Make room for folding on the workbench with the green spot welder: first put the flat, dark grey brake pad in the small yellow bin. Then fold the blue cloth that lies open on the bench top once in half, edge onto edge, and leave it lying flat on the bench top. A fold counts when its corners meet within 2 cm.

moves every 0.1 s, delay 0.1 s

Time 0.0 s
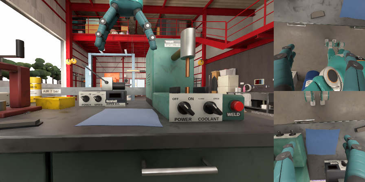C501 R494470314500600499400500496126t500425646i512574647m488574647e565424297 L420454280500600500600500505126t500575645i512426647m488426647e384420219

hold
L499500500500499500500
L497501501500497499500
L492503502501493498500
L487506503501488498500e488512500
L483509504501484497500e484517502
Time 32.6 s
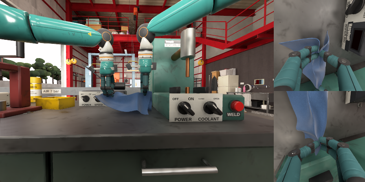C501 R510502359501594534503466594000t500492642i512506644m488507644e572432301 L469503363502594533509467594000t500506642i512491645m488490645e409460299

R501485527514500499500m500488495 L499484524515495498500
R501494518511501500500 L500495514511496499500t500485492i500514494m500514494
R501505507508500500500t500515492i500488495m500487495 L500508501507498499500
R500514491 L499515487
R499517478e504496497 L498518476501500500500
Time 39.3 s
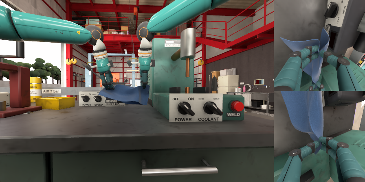C501 R510497371502587550503450587000t500493643i512506645m488507645e570431300 L466497372514586549497451587000t500507643i512492645m488490646e402462296

R500500495497500500500 L499499495498500501500
R500500488494500500500 L499499488494500500500
R500499481491500501500 L499499481490501499500
R499499476487500501500 L498499475488501498500
R499500471485500500500 L498500471485501497500
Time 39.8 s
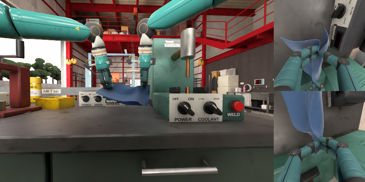C501 R510497362501593538503462593000t500493643i512506645m488507645e572431300 L466497364515591538497462593000t500506643i512492645m488490646e401460295

R498501468483500500500e501499499 L497500468483501497500
R499501467482500500500e500499499 L497500467483502497500
R499500467483500500500 L498500466482502497500
R499500467483500501500 L498500466482501497500
R499500467482500501500 L498500467482501497500
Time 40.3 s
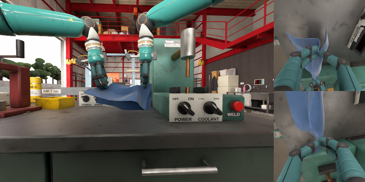C501 R509497344500600507504493600000t500493643i512506645m488506645e573431300 L465497345522597507498493600000t500506643i512492645m488490646e399460294

R499501468482500500500 L497500467482502498500
R498501468482500500500e499504502 L497500467482502497500
R499501467482500500500e500504502 L498501466482502497500
R499501467483500500500e501506503 L498501467483501497500
R499502470484500500500e501506503 L498500470484501497500
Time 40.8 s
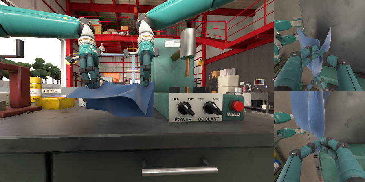C501 R508497325499597474504526597000t500493643i512506645m488506645e573434301 L464497326526593475501525597000t500506643i512492645m488490646e396463292

R499501474486500501500 L498500474486501498500
R499501481489500500500 L498500480489501499500
R500501487493500500500 L499501486492501499500
R500501493 L499501493
R501501498499500500500
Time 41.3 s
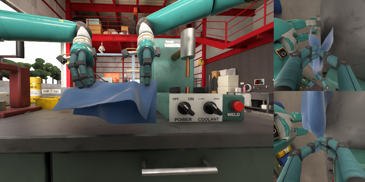C501 R508497315498591458503542591000t500493643i512506645m488506645e574436302 L464497317528587459503541591000t500506643i512492645m488490646e394465291

hold
hold
hold
hold
hold
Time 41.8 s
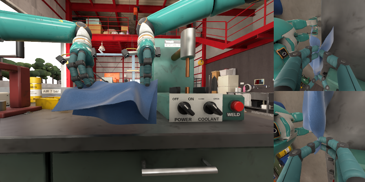C501 R508497315498591458503542591000t500493643i512506645m488506645e574436302 L464497316528587459504542591000t500506643i512492645m488490646e394465291

hold
hold
hold
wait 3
R500508504 L501507503499500499500
R499515507500499499500 L502514507499499499500
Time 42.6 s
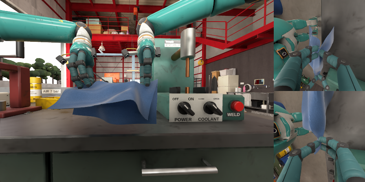C501 R508498315498591458503542591000t500493643i512506645m488506645e574437303 L464498317529587459504542591000t500506643i512492645m488490646e394466291

R500518512 L501517512
R500517516 L501515516
R501513520 L502512520500500499500
R501509524 L502509524
R500508526e485508505 L501509526
